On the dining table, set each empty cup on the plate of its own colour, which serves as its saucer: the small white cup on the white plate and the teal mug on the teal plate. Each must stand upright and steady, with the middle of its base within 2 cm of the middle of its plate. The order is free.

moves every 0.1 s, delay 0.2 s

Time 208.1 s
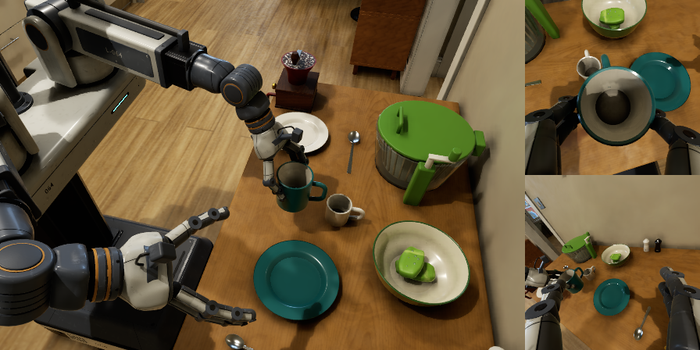C549 R489616311584544533524525406126t500425646i512574647m488574647e422590309 L516658382544586474449500414071t500548646i512459647m488461646e467604410

L502513450499504500500
L504515455499504500500
L504515461
L504515467499503500500
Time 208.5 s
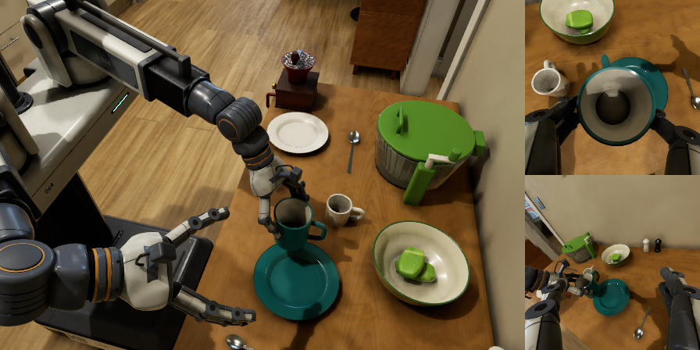C549 R489616311584544533524525406126t500425646i512574647m488574647e422590309 L515663360542586471443499418071t500548646i512459647m488461646e470608393

L503516474499503499500
R499498501 L502517485
L500517495
L499514500
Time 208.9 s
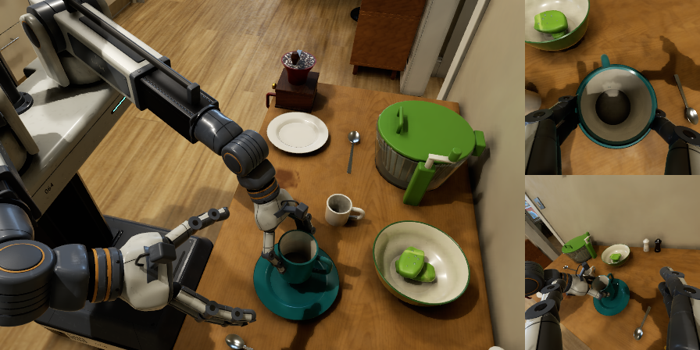C549 R489616311584544533524525406126t500425646i512574647m488574647e422590309 L518670346540586469440499420071t500548646i512459647m488461646e474614381

L499509501
L499504501
hold
hold
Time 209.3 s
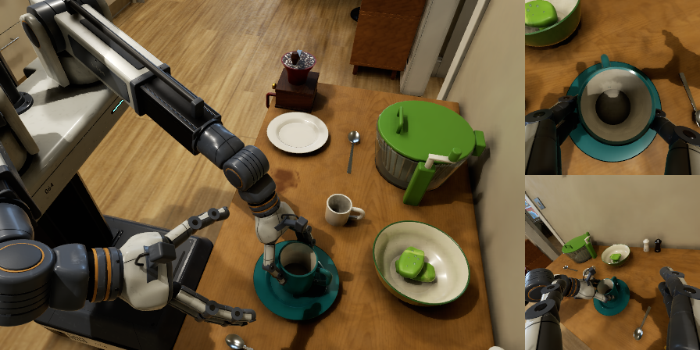C549 R489615311584544533524525406126t500425646i512574647m488574647e422590309 L518677344541586468440499420071t500548646i512459647m488461646e474620380

L500500501t500479498i500517498m500515498
L500501501t500493500i500506500m500505500
Lt500501500i500499500m500499500
Lt500502500i500498500m500498500
Lt500503500i500497500m500497500
L499501500t500503500i500496500m500496500
Lt500511500i500487500m500484500
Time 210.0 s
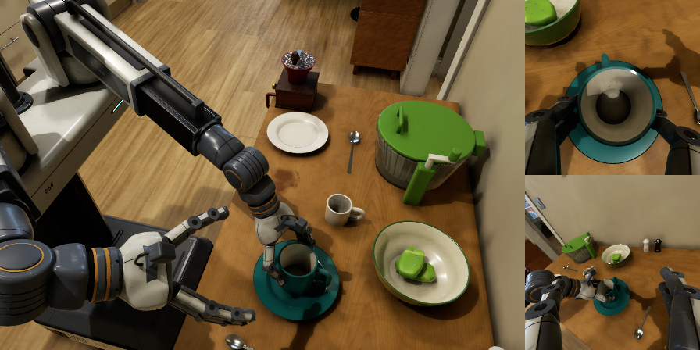C549 R489615311584544533524525406126t500425646i512574647m488574647e422590309 L518677345541585468440499420075t500550645i512457647m488460647e474620380

Lt500515500i500480500m500479500
L500498501t500512500m500481500
hold
hold
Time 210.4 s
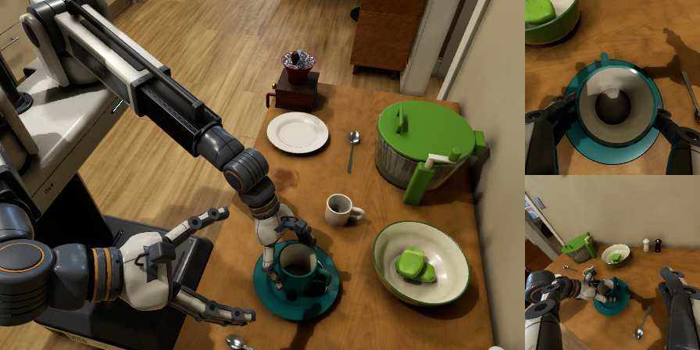C549 R489615311584544533524525406126t500425646i512574647m488574647e422590309 L518678344541586468440499420097t500560646i512446647m488447647e474621380

Li500499500
L500498501t500499500
hold
hold
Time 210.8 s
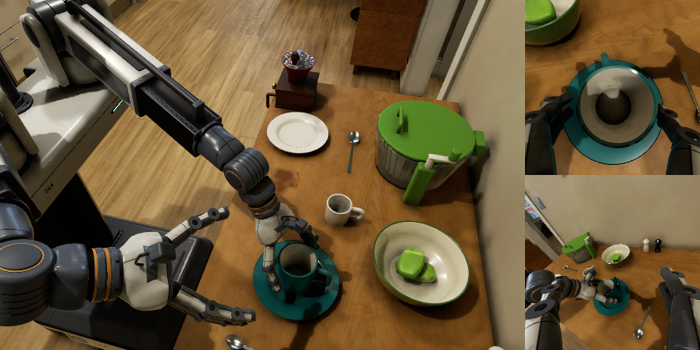C549 R489615311584544533524525406126t500425646i512574647m488574647e422590309 L518678345541586468440499420113t500566646i512436647m488436647e474621380

hold
L496492502
L493484504
L490475507
L488469510
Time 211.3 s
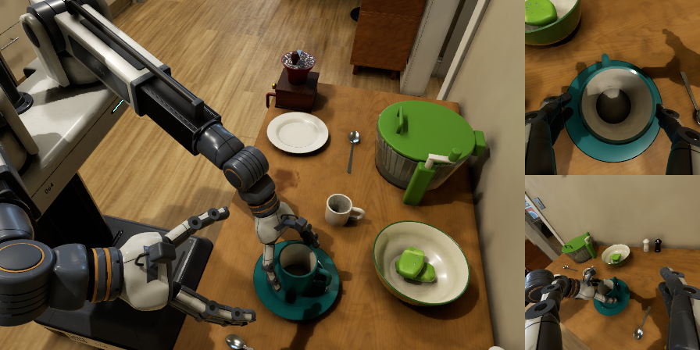C549 R489615311584544533524525406126t500425646i512574647m488574647e422590309 L517675345541586468440499420112t500565646i512436647m488436647e473618381

L488466512
L491468513500499501500
L499475519501496501500
L507482527501494501500
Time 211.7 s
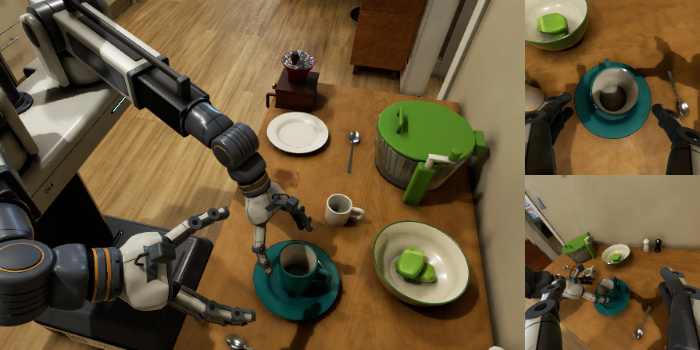C549 R489615311584544533524525406126t500425646i512574647m488574647e422590309 L512663349541586468440499420112t500565646i512436647m488436647e468608385

L516489536501493501500
L522493542501492500500
L527497546501491500500
L528500547501491501500
